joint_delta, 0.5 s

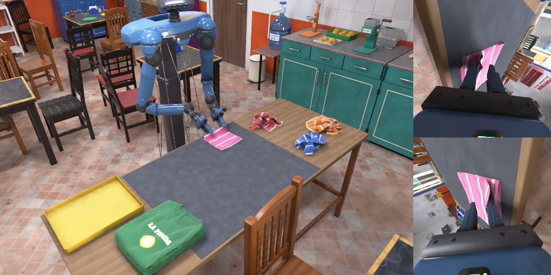R joints -43 -25 120 -33 -49 -41, 403 -43 837, 80 17 -58, -59 0 -81, 26. L joints -36 -28 122 -28 -45 -49, 405 72 837, 80 -17 -58, 59 0 81, 26. Torso joints 657. Base. Camera 1760 -1156 1981, -65 52 -56, 64 77 -3

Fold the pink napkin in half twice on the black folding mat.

R485490506487495518500 L488490507488497516500 B500500500
